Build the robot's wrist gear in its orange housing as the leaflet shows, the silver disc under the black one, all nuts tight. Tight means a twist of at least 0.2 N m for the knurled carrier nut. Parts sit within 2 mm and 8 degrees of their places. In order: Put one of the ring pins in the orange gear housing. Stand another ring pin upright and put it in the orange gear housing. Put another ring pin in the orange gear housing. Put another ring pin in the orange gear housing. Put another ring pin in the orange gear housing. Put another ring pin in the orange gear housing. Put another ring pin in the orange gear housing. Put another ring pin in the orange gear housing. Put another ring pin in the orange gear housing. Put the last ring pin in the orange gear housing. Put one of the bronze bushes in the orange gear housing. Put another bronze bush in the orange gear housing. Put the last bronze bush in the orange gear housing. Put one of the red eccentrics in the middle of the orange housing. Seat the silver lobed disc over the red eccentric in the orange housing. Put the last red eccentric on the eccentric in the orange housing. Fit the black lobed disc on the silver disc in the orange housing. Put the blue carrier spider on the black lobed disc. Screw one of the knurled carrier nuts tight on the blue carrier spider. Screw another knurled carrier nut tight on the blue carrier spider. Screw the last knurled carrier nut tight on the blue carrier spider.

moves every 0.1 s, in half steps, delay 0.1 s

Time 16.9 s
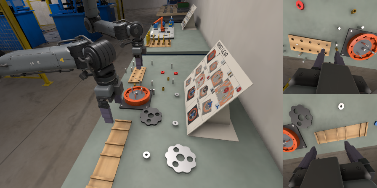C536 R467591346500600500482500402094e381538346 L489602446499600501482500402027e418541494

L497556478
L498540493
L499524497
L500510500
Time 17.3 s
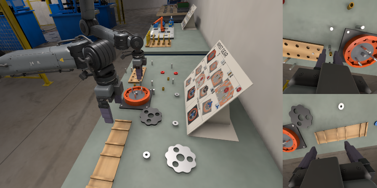C536 R467591346500600500482500402094e381538346 L488613442499600500482500402027e415542485

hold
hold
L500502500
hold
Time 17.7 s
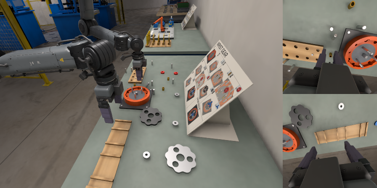C536 R467591346500600500482500402094e381538346 L488613442500600500482500402027e415542485

L500500500
hold
hold
L517500499
L537500498
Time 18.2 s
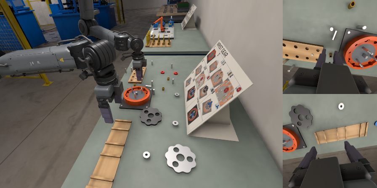C536 R467591346500600500482500402094e381538346 L489614442500600500482500402027e416542484

L563498494
L578500493
L568500493
L544498496
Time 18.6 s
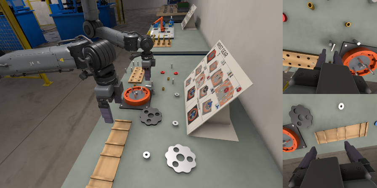C536 R467591346500600500482500402094e381538346 L504614440500600500482500402027e426544478

L520498498
hold
hold
L500500500
hold
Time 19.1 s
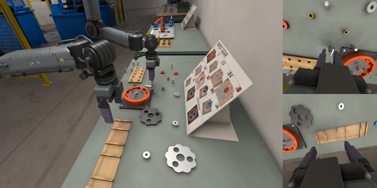C536 R467591346500600500482500402094e381538346 L507613440500600500482500402027e428544477

hold
L500502500
hold
L500500500
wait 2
L500506500
L500514500
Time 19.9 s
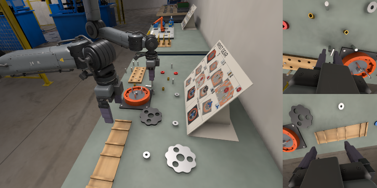C536 R467591346500600500482500402094e381538346 L507614440500600500482500402027e428544476

L500524500
L499532502
L499528502501500498500
L499518502
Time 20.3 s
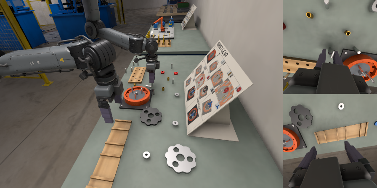C536 R467591346500600500482500402094e381538346 L507620440500600500482500402027e428544473

L500508500
hold
hold
L500500500500500500473
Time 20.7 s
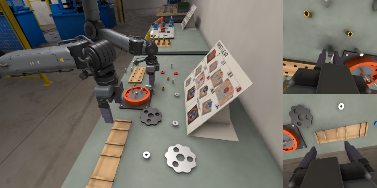C536 R467591346500600500482500402094e381538346 L507621440500600500482500402027e428544472

hold
hold
hold
hold
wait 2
